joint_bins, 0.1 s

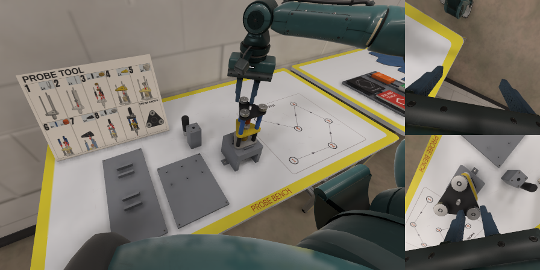R joints 111 63 -109 98 99 -88 75, 463 -347 1038, 0 0 -100, 66 75 0, 30. L joints 93 96 -99 136 -94 86 -123, 278 360 967, 0 -1 -100, -29 96 0, 110. Torso joints 426. Base. Head -26 46. Camera 102 -35 1355, 63 -30 -72, -43 -90 0

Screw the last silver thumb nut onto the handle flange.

125 129 132 127 127 126 88 70 128 128 128 128 128 128 128 255 128 128 128 128 128 128
